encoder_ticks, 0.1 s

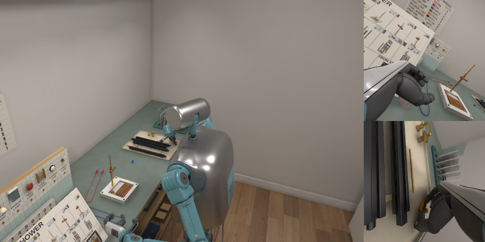R joints 59 76 -77 94 36 -86 79, 386 -604 3, -43 -26 -87, 52 -85 0, 15, tips 17 25 106, 17 66 108, 6 44 67. L joints -29 15 38 126 101 -53 12, 348 303 111, 36 -89 -26, -93 -38 0, 31, tips 15 -23 125, 21 -70 125, 4 -70 125. Torso joints 250. Base. Camera -210 1093 1125, 28 -85 -46, -94 -34 6
2722,2916,1167,3117,2455,1069,2951,15,17,25,106,17,66,108,6,44,67,1723,2214,2479,3487,3195,1443,2179,31,15,-23,125,21,-70,125,4,-70,125,250,0,0,2048

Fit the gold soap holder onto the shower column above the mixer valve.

2722,2915,1166,3115,2455,1070,2951,11,18,27,105,17,62,107,6,45,65,1723,2214,2479,3487,3194,1444,2180,31,16,-23,125,21,-70,125,4,-69,125,250,0,0,2048
